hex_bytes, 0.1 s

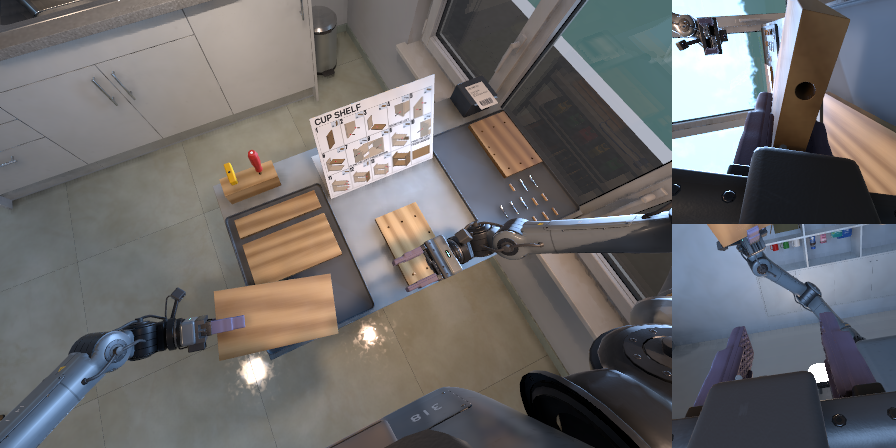R 161 680 110, -91 1 -40, 40 0 -91, 57. L -236 745 7, 93 30 19, -33 94 14, 20. Base. Camera 961, 0 94 33, 100 0 0

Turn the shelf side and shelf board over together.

8008008008008008006607D6793808793869870FF8800800800
